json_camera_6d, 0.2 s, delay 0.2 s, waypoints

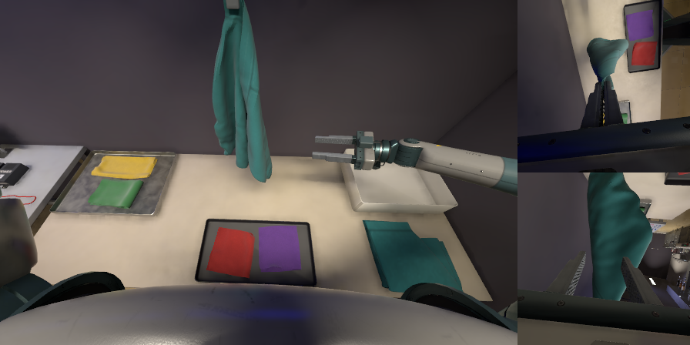R 201 -87 636, -93 -11 34, -29 79 -54, 65. L -49 -331 354, 0 56 83, -4 83 -56, 3. Base. Camera 847, 0 -56 -83
{"right": {"position": [0.201, -0.087, 0.636], "rotation": [0.210, 0.605, 0.768, -0.293, 0.788, -0.542], "gripper": 0.065}, "left": {"position": [-0.049, -0.331, 0.354], "rotation": [0.999, 0.032, -0.022, -0.039, 0.825, -0.563], "gripper": 0.003}, "base": [0.000, 0.000, 0.000]}

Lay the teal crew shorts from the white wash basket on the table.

{"right": {"position": [0.194, -0.081, 0.643], "rotation": [0.180, 0.600, 0.779, -0.294, 0.789, -0.539], "gripper": 0.065}, "left": {"position": [-0.048, -0.331, 0.353], "rotation": [0.999, 0.028, -0.029, -0.039, 0.828, -0.560], "gripper": 0.002}, "base": [0.000, -0.001, 0.000]}
